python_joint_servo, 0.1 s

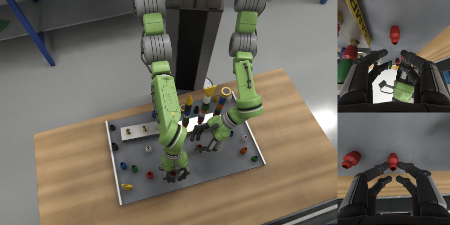R joints -14 36 25 28 156 87 62, 697 -36 53, 26 8 -96, -30 95 0, 18, tips 18 -18 147, 18 16 148, -18 12 147, -18 -12 147. L joints -1 -3 38 71 66 -103 -116, 578 45 96, 30 -57 -77, 89 46 0, 28, tips 18 22 146, 18 -21 147, -18 -21 147, -18 21 147. Torso joints 758. Base. Camera 902 -55 992, -45 -3 -89, -8 100 1
right.servo_j([-0.251, 0.620, 0.440, 0.496, 2.714, 1.517, 1.074])
right.gripper.move(0.018)
right.move_thumb(0.018, -0.018, 0.147)
right.move_index(0.018, 0.016, 0.148)
right.move_middle(-0.018, 0.012, 0.147)
right.move_ring(-0.018, -0.012, 0.147)
left.servo_j([-0.024, -0.050, 0.667, 1.234, 1.157, -1.790, -2.022])
left.gripper.move(0.028)
left.move_thumb(0.018, 0.022, 0.146)
left.move_index(0.018, -0.021, 0.147)
left.move_middle(-0.018, -0.021, 0.147)
left.move_ring(-0.018, 0.021, 0.147)
torso.move(0.758)
base.move(0.000, 0.000, 0.000)

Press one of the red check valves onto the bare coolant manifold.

right.servo_j([-0.250, 0.619, 0.440, 0.497, 2.715, 1.516, 1.074])
right.move_thumb(0.018, -0.017, 0.146)
right.move_index(0.018, 0.017, 0.146)
right.move_middle(-0.018, 0.008, 0.147)
right.move_ring(-0.018, -0.008, 0.147)
left.move_index(0.018, -0.022, 0.147)
left.move_middle(-0.018, -0.022, 0.147)
left.move_ring(-0.018, 0.022, 0.147)
